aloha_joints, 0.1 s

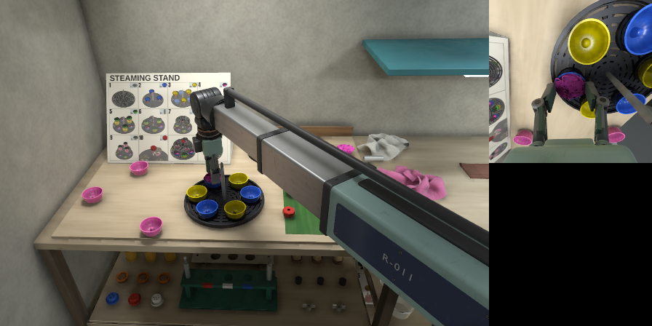R joints 35 88 171 184 0 -88 -77, 716 -471 862, 0 0 -100, -67 74 0, 53. Torso joints 630. Base. Camera 272 268 1456, 35 -76 -55, -91 -40 -3
[0.615, 1.534, 0.171, 0.184, 0.000, -1.529, -1.352, 0.55, 0.630, 0.000, 0.000, 0.000]

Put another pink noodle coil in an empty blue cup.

[0.616, 1.537, 0.171, 0.184, 0.000, -1.532, -1.353, 0.54, 0.630, 0.000, 0.000, 0.000]
